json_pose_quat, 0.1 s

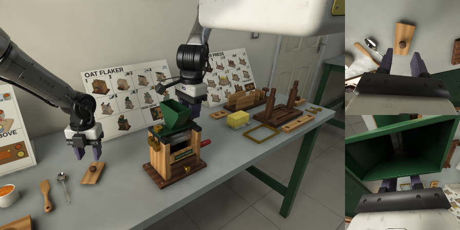R 285 -7 1049, 0 0 -100, 100 -1 0, 32. L 412 298 936, 0 0 -100, -59 -81 0, 44. Base. Camera -189 381 1349, 74 -50 -45, -56 -83 -1
{"right": {"position": [0.285, -0.007, 1.049], "rotation": [0.002, -0.709, -0.705, 0.000], "gripper": 0.032}, "left": {"position": [0.412, 0.298, 0.936], "rotation": [0.002, -0.951, 0.309, 0.000], "gripper": 0.044}, "base": [0.000, 0.000, 0.000]}

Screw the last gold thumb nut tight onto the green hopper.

{"right": {"position": [0.285, -0.006, 1.044]}, "left": {"position": [0.411, 0.299, 0.935]}}
